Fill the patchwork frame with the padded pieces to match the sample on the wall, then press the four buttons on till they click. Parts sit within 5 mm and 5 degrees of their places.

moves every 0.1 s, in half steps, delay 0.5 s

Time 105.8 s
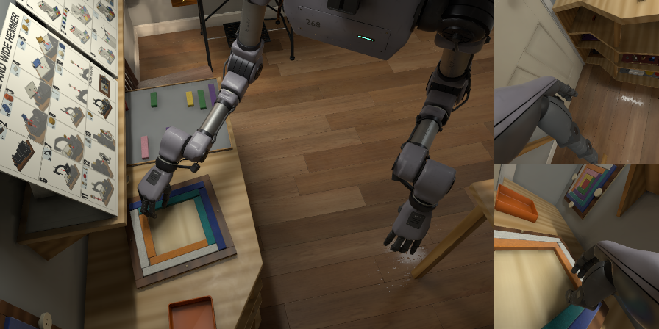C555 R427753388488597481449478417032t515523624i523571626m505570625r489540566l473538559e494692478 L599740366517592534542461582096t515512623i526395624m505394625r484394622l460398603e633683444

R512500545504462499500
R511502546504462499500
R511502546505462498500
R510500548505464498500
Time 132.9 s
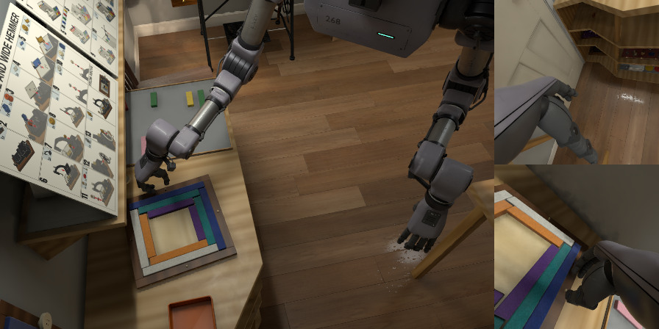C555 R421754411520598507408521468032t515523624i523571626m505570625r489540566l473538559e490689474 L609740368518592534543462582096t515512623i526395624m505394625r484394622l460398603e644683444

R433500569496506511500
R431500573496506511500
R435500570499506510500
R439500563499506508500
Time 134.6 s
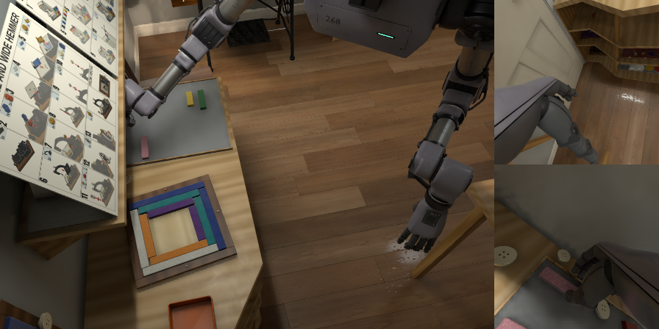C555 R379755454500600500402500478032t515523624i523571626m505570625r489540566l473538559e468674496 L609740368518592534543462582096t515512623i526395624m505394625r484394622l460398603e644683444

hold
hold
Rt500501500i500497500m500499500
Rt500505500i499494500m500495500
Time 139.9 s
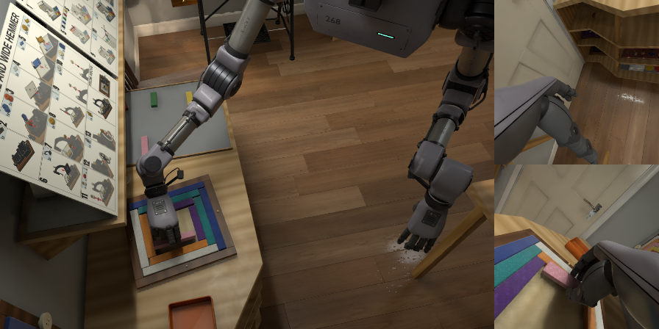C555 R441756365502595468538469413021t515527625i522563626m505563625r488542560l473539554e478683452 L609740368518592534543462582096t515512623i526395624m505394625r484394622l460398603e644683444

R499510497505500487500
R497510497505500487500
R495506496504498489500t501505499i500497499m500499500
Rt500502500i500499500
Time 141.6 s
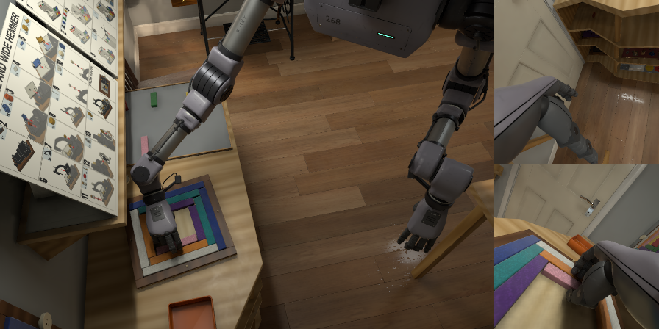C555 R441761363513595471533469411033t514523625i523571626m505571625r489541562l473538556e473676441 L609740367518592534543462582096t515512623i526395624m505394625r484394622l460398603e644683444

hold
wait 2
R503502499
R506500489
R510498478
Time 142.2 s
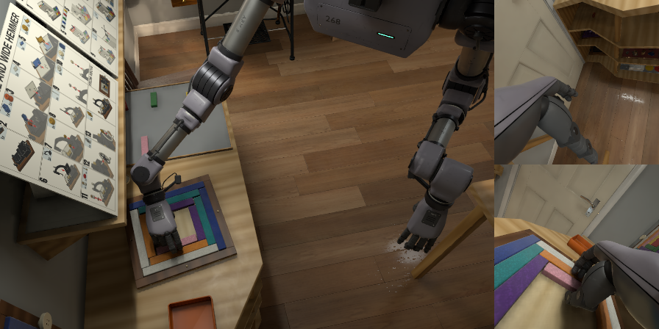C555 R441761364513595472533469411034t515521624i523571625m505570625r489540566l473538559e473676441 L609740368518592534543462582096t515512623i526395624m505394625r484394622l460398603e644683444

R511498476t499500500
hold
R497500508t499503500
R493498519t499504500
R491486518
R496478511t500502500
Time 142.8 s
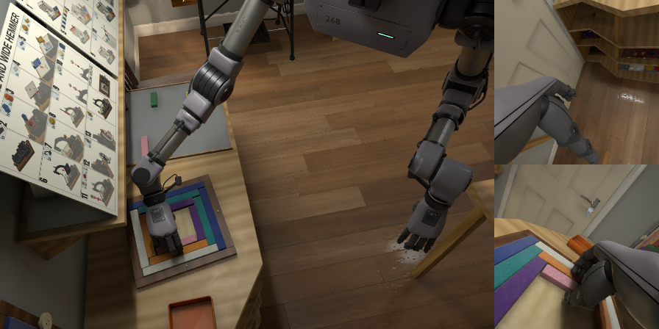C555 R442761361513595472533469411035t515521625i523571625m505570625r489540566l473538559e473675439 L609740368518592534543461582096t515512623i526395624m505394625r484394622l460398603e644683444

R501482504
hold
hold
hold
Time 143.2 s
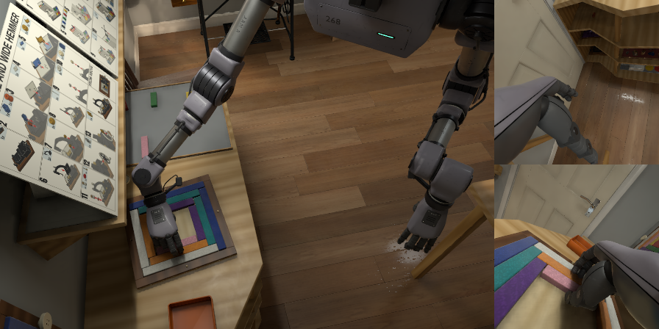C555 R442760362513595472533469411034t515521625i523571625m505570625r489540566l473538559e474676441 L609740367518592534543462582096t515512623i526395624m505394625r484394622l460398603e644683444

hold
R493488513502508501500
R485476529504516501500
R482478551504524501500
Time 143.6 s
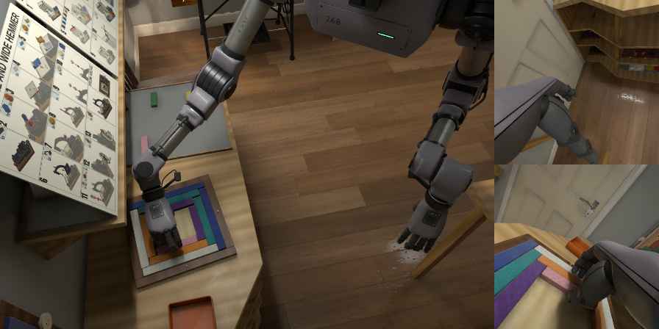C555 R441757364513595472533469411032t515523625i523571625m505570625r489540566l473538559e475679446 L609740368518592534543461582096t515512623i526395624m505394625r484394622l460398603e644683444

R478484560504532499500
R476494566506536500500
R474500565506536502500
R473500565506536502500
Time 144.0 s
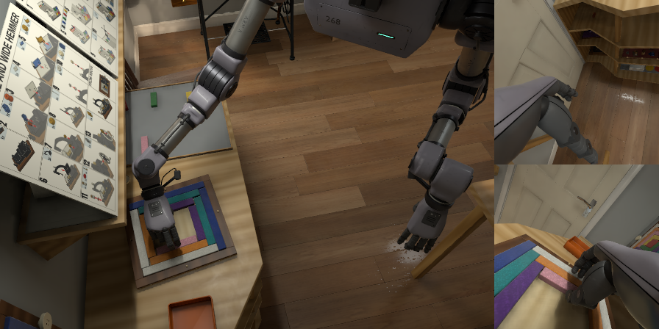C555 R440755365511595472530470409032t515523625i523571625m505570625r489540566l473538559e476680449 L609740367518592534543462582096t515512623i526395624m505394625r484394622l460398603e644683444

R474500565506536500500
R474500565506536500500
R473500565506534500500
R473500563506534500500
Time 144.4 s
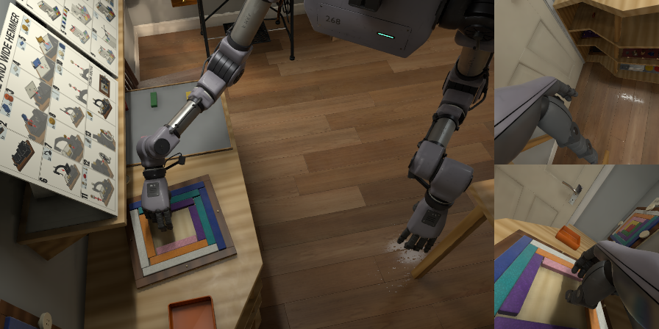C555 R435752379504597474507474404032t515523625i523571625m505570625r489540566l473538559e480685468 L609740368518592534543461582096t515512623i526395624m505394625r484394622l460398603e644683444

R473500563506534500500
R474502565507536498500
R472502566507536498500
R473500565505536498500
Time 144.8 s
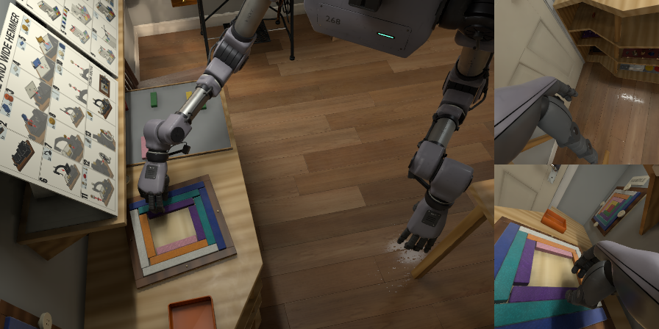C555 R429752393498598479481479404032t515523625i523571625m505570625r489540566l473538559e483686483 L609740368518592534543461582096t515512623i526395624m505394625r484394622l460398603e644683444

R473502563505536498500
R473502565506536496500
R473502565506536496500
R472500566506536496500
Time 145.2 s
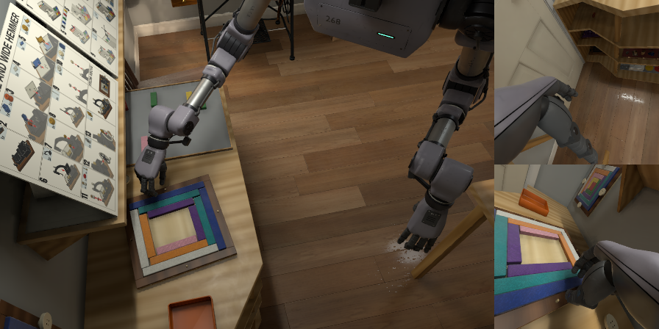C555 R422752408494599485456484412032t515523625i523571625m505570625r489540566l473538559e486684494 L609740368518592534543461582096t515512623i526395624m505394625r484394622l460398603e644683444

R472500566506536496500
R470502566506536496500
R471502564506536496500
R473502565504536495500
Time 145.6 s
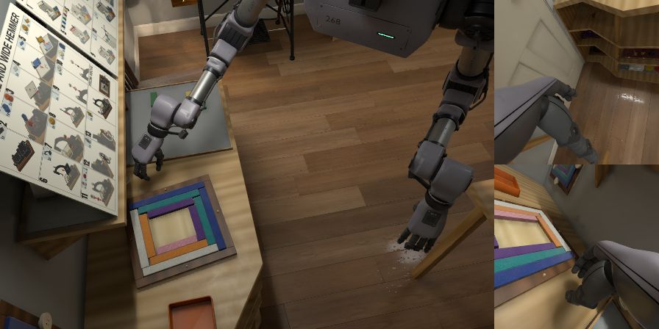C555 R416752422494599490434489426032t515523625i523571625m505570625r489540566l473538559e486681502 L609740368518592534543461582096t515512623i526395624m505394625r484394622l460398603e644683444

R473502563504534495500
R475504559503532497500
R478508549501528496500
R485510537501520496500
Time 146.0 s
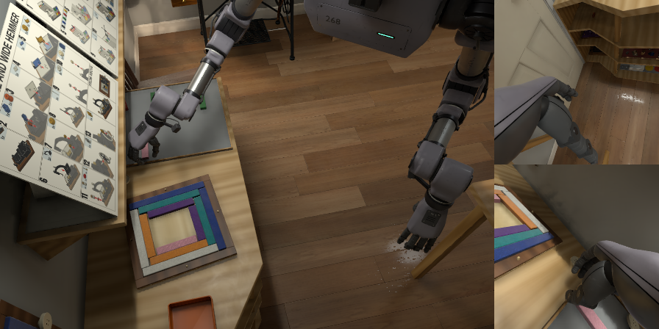C555 R410752437495600496416494447032t515523625i523571625m505570625r489540566l473538559e484677508 L609740368518592534543462582096t515512623i526395624m505394625r484394622l460398603e644683444

R489510526501514496500
R493510514503508499500
R495506507
R499504502
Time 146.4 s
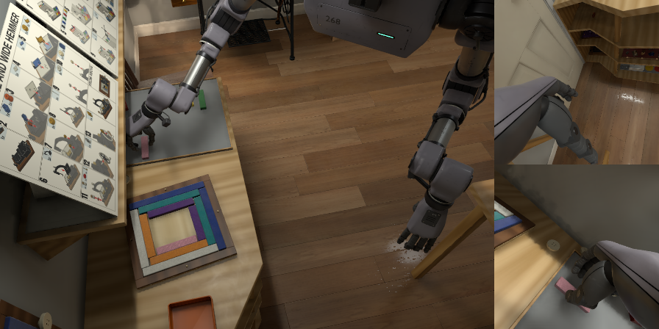C555 R404753450498600499405498469032t515523625i523571625m505570625r489540566l473538559e480673513 L609740368518592534543462582096t515512623i526395624m505394625r484394622l460398603e644683444

R499502502500500500500
hold
hold
R502522501
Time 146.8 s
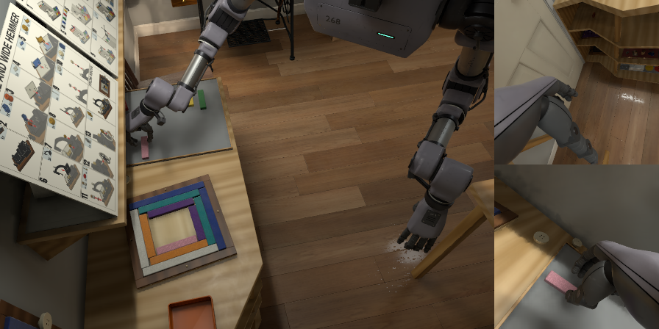C555 R402755455500600500402500478032t515523625i523571625m505570625r489540566l473538559e479672513 L609740368518592534543462582096t515512623i526395624m505394625r484394622l460398603e644683444

R502540501
R503536499
R500524500
hold
hold
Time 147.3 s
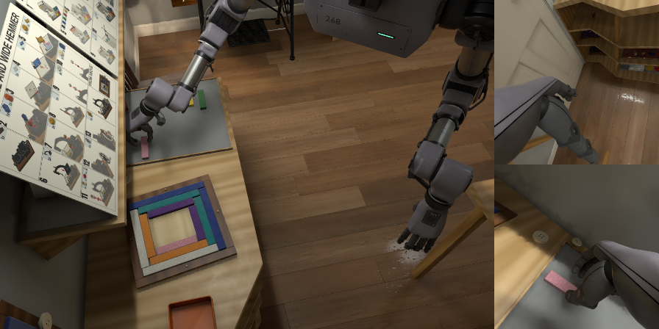C555 R402755455500600500402500478032t515523625i523571625m505570625r489540566l473538559e479673513 L609740368518592534543462582096t515512623i526395624m505394625r484394622l460398603e644683444

R501500498
Rt500503499m500499500
Rt500506499i500496500m500495500
Rt500505500
